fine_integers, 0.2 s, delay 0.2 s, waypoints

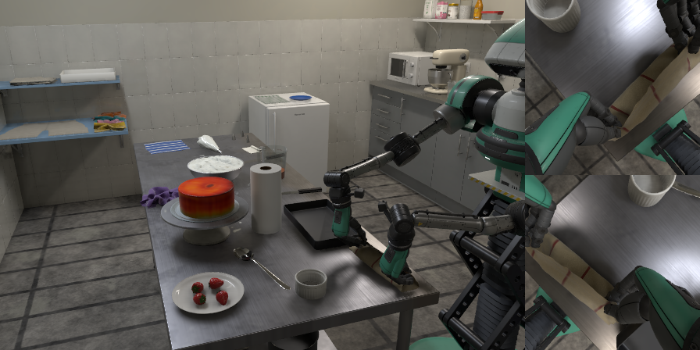R 506 -85 896, -73 4 -68, 67 25 -70, 0, tips 14 40 125, 22 51 126, 4 48 126, -13 46 122, -28 49 109. L 479 106 888, -73 -9 -68, -68 19 70, 0, tips 15 -41 126, 22 -52 126, 3 -49 126, -13 -47 122, -28 -49 109. Base. Camera 1223 1047 1594, -30 -89 -34, -95 33 -1
50583,-8519,89611,-14882,-18827,5991,0,1439,3960,12520,2190,5119,12595,386,4819,12596,-1274,4643,12197,-2804,4856,10944,47897,10648,88759,15544,-18158,-5714,0,1484,-4104,12591,2202,-5221,12625,328,-4852,12632,-1265,-4708,12204,-2801,-4926,10933,0,0,0

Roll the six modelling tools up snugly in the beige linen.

50560,-8510,89653,-14946,-18913,5903,0,1538,4776,12317,2086,4447,12403,411,4608,12483,-1275,4639,12198,-2797,4853,10945,47772,10623,88840,15545,-18157,-5717,0,1566,-5826,12029,2051,-4134,12184,381,-4384,12371,-1265,-4703,12205,-2707,-4966,10927,16,6,-1
